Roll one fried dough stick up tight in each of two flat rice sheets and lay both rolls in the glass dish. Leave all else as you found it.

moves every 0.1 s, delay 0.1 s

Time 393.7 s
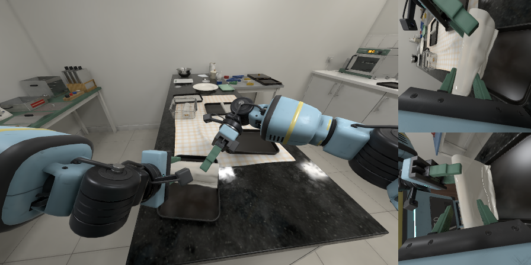C536 R503577310442553438501576564058e591546291 L483580314528560575494579439038e394526280 E500535

R510494510500494492500 L500500500499500500500
R504495510504493489500 L499499501496500500500
R500495508509493489500 L499498501493500500500
R499494503513495493500 L500498501492500501500
R499496500515498497500 L500499500491500501500
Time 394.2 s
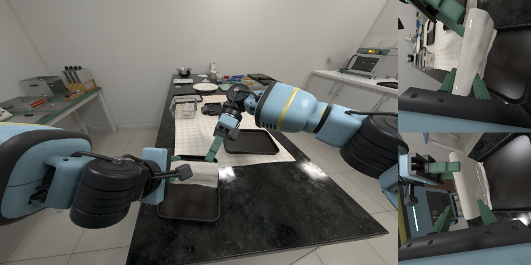C536 R506574314456564437506572569058e583540293 L483580315528564572494576435038e394525279 E500535

R500497499516500498500e513481493 L501498500491500501500e500497498
R500497499516501498500 L500498501490500501500e500492496
R500497499516501499500 L500499501490500500500
R500497499516500499500 L500499502489500501500
R500496500516500499500 L500498502488500501500
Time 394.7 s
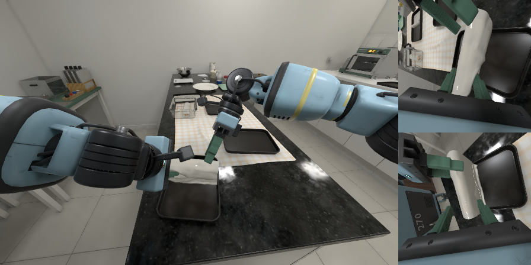C536 R506571314460582459508548587058e589530290 L483578315526576559493563422038e393521277 E500535

R500497500515500498500 L500498501488500501500
R500497500515500498500e509483491 L501498501488500501500
R500497500516500499500 L501498502487500501500
R501497500516500499500 L501499502487500501500
R501497499515500499500 L500499502486500501500
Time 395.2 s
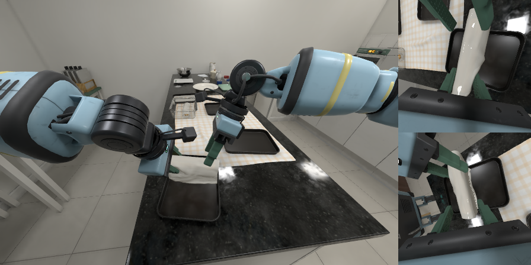C536 R506570314462591485509520598058e594522285 L484578316525588540492543410038e395520278 E500535

R500496499516500499500 L500498502486500501500
R500497500516500498500 L500498501486500501500
R500498500515500498500 L501498501487500501500e510500506
R500498500515501499500 L501497501487500501500
R500498500516501499500 L501498501487500502500
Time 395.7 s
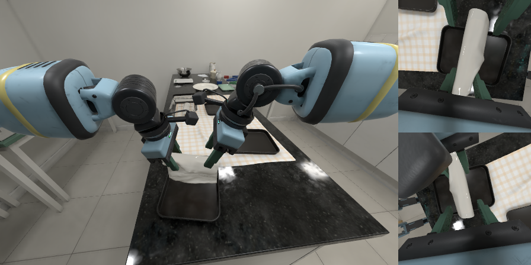C536 R506569314464593512508490599058e598515281 L484577316523596515491518402038e399522281 E500535

R500500499516500498500 L500499501488500502500
R500499499516500498500 L500498501489500501500
R500500499516500498500 L500499501489500501500
R500500498516500499500 L500499502489500501500
R500501498515500499500e500501500 L500498502490500501500
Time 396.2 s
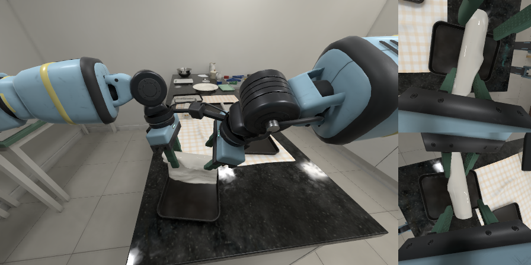C536 R506569314467586540508460591058e599510277 L484577317520598493491495401038e405524285 E500535

R500502500515500498500 L500498501491500501500
R499502500516500498500 L500499501491500501500
R499502499516500499500 L500498501491500501500e510501504
R500502499515500499500 L500499501492500500500
R500501499509500499500 L500499501496500500500
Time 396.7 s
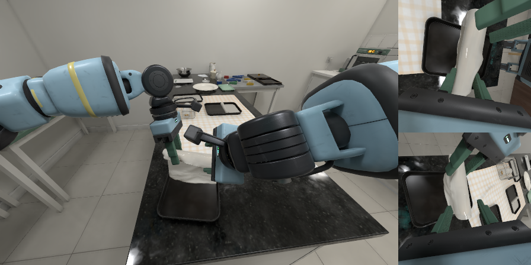C536 R506569313469571563507435576058e597509278 L484576318518595475491477403038e410526288 E500535

hold
hold
hold
hold
hold
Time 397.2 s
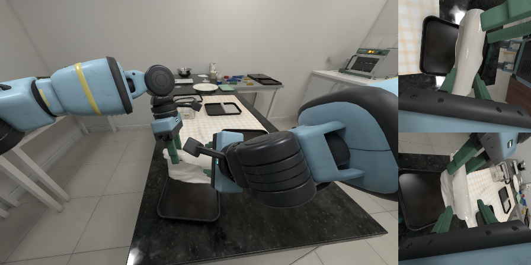C536 R506570313470566569507429570058e595509279 L484576318518594472491473404038e411527289 E500535

hold
hold
hold
R501497500498500500500 L500499501503500500500
R501494500495500501500e506504498 L500498502507500499500
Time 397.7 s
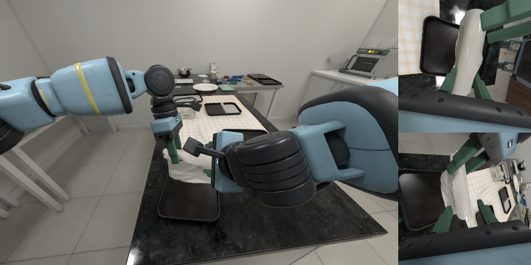C536 R506570313470566568506430571058e595509278 L484576318518594472491474404038e411527289 E500535

R502491499494501501500e509506498 L500497503509500499500
R503491498493500500500 L500497503510500499500
R504490498493500500500 L500497503511500499500e491490493
R503491498492500501497 L500497503512500499500
R502491498490500501500 L500497503512500499500
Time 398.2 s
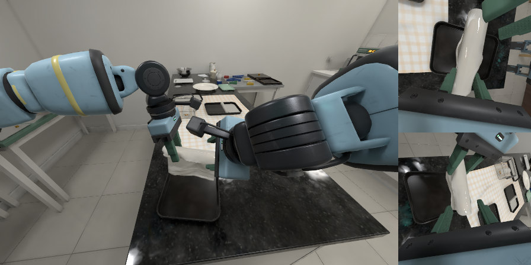C536 R507564312469574560508439579058e599509276 L484574319520598490490492401038e407523286 E500535

R501491499490500500497 L500497504513500498500
R500491502489501499500 L500497504514500498500
R499491504489501498497 L499497504514500499500
R499491505489501498500 L500498504514500499500
R499492507489501498497 L501498503514500498500
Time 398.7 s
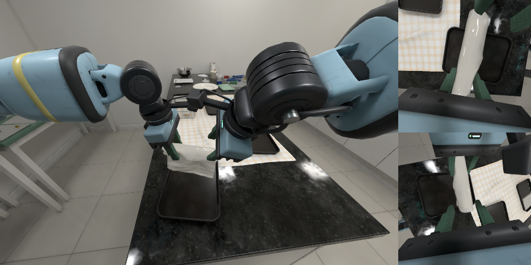C536 R508559313471585544508456589048e600508275 L484572322522596515490518402038e402520282 E500535

R498493508489501498500 L501498503514500498500e492493493
R498495509489501498497 L500498504513500499500
R499496511490501498500 L500498504513500499500
R499497512492501499500 L501499503512500499500
R499497510493501499500 L501498503511500499500
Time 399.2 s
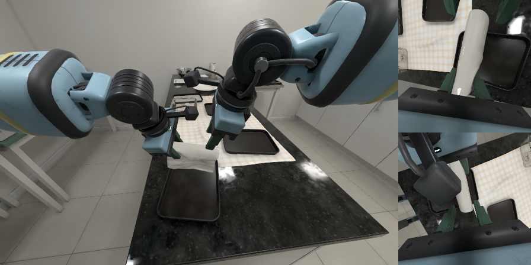C536 R507556318475593527508474596042e594509279 L484572324524589539491542410038e398518279 E500535

R499498508493501499500 L500498503510500499500
R498498508494501499500 L500499502509500499500
R498498507495500499503 L500499502509500499500
R499499504497500499500
hold
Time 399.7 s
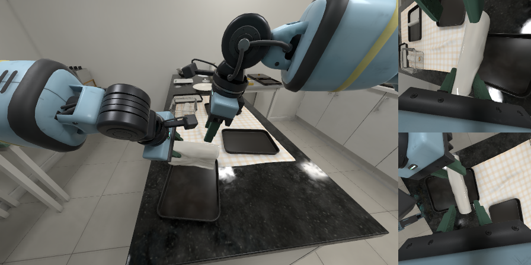C536 R506555322477596516509486599045e589511282 L484571325525580554492557418038e396518278 E500535

R500500500500500500497
hold
hold
hold
hold
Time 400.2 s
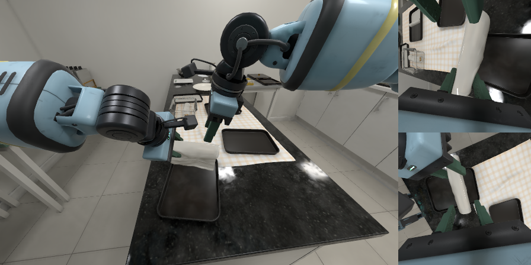C536 R506555322477596516509486599045e588511282 L484571325525580554492557419038e396518278 E500535

hold
hold
hold
hold
hold
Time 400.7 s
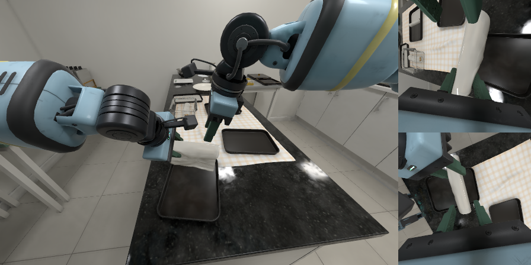C536 R506555322477596516509486599042e588511282 L484571325525580554492557418038e396518278 E500535

R501500500500500500503
hold
R500500500500500500497
hold
hold
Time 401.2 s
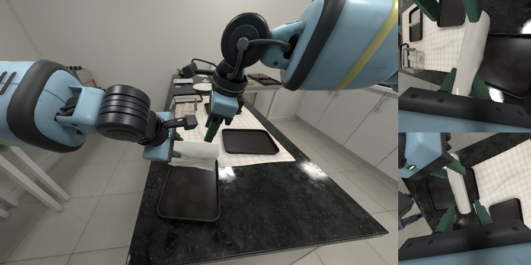C536 R506555322477596516509486599042e589511282 L484571325525580554492557418038e396518278 E500535

hold
hold
hold
hold
R500500500500500500503
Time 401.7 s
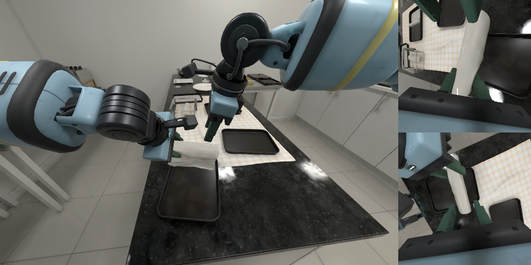C536 R506555322477596516509486599042e588511282 L484571325525580554492557418038e396518278 E500535

hold
R500500500500500500497
hold
hold
L500500503e501498499
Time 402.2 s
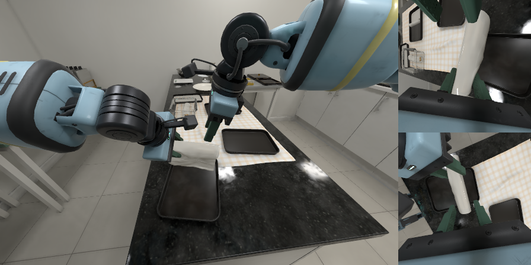C536 R506555322477596516509486599042e588511282 L484571325525580554492557418038e396518278 E500535

L501501508
L502502510
L502503509
L501504507
L501505505
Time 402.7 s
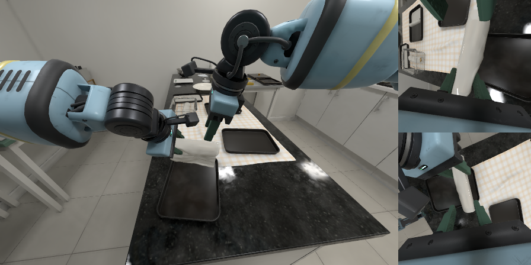C536 R506554322477596516509486599042e588511282 L485572329525580554492557418038e397518278 E500535

L501506503
L501507501
L501508499
L501508497
L500506494
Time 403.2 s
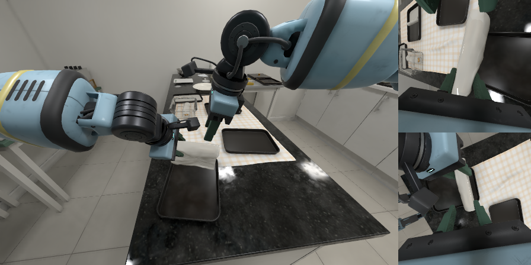C536 R506554322477596516509486599042e588511282 L486576330525580554492557418038e398520280 E500535

R500500500500500500497 L499505491
R499501503499501500500 L499504489
R498502506497501499497 L499503488e498497498
R498503508496500498500 L499504488
R497504508496500498497 L500505488
